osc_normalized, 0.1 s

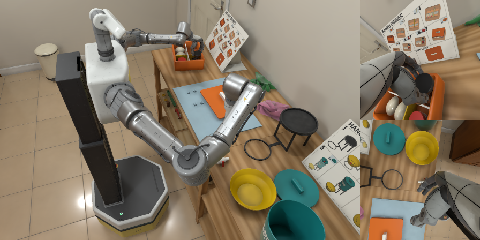R 539 -314 1134, 36 64 -68, -23 -64 -73, 68, tips 12 8 134, 26 93 136, 7 93 135, -11 43 71. L 632 447 984, 5 2 -100, -88 -47 -5, 53, tips 13 -14 134, 26 -83 135, 7 -83 135, -12 -46 60. Base. Camera 84 -1002 1919, 20 66 -72, 96 -28 0

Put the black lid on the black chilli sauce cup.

[0.000, 0.000, 0.000, 0.000, 0.000, 0.000, -0.31, 0.000, 0.000, 0.000, 0.000, 0.000, 0.000, 0.000, 0.000, 0.000, 0.000, 0.000, 0.000, 0.004, 0.058, -0.004, 0.007, -0.004, 0.040, 0.27, 0.000, -0.006, 0.000, 0.000, 0.000, 0.000, 0.000, 0.000, 0.000, 0.000, 0.000, 0.000, 0.000, 0.000, 0.000]
